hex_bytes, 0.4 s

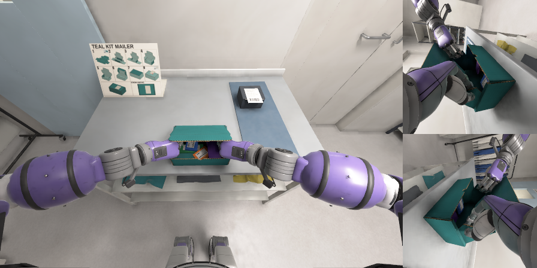R 98 485 297, 0 65 76, -100 -4 3, 1, tips 13 33 124, 20 48 123, 3 50 125, -12 51 119. L -111 484 297, 1 66 75, -100 4 -2, 1, tips 13 -37 124, 21 -53 126, 4 -54 125, -12 -55 118. Base. Head 0 54. Camera 1416, 0 81 58, 100 0 0

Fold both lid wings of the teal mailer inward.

800800800800800800C1581479180B8058C38187F48D780B7FE89180F8008008008097F4805C0C80A87C8018017307FB7FF7668037F874481F800800800800800
